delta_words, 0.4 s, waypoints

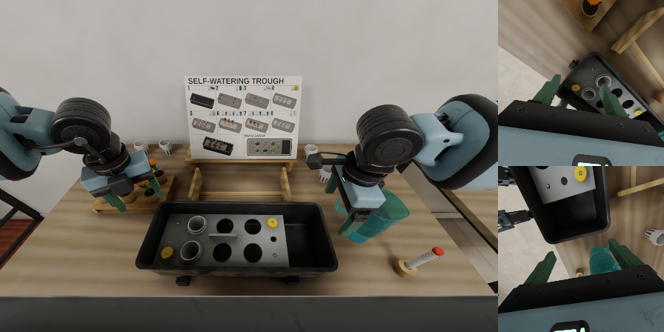R 205 370 223, 0 100 0, 4 0 100, 99. L -264 371 249, 0 100 0, 87 0 48, 74. Base. Head 0 46. Camera 1412, 0 72 70, 100 0 0

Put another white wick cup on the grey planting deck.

R right 14 up 2 away 39 cw 14 open 7 L right 0 cw 1 B500500500
